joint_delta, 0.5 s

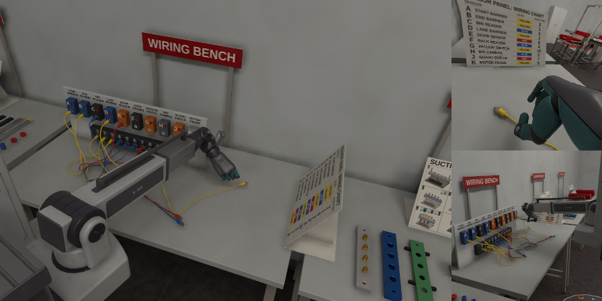R joints -5 83 158 -44 -82 129, 737 -81 80, 40 -14 -90, -33 -94 0, 10, tips 18 27 104, 17 69 105, 6 36 87, -9 32 78, -18 32 70. Torso joints 680. Base. Camera -261 -678 1047, 68 44 -58, 58 -81 6

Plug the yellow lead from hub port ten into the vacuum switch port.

R516478522492507529499t499499500i500500500m500500500r500499499l500500501
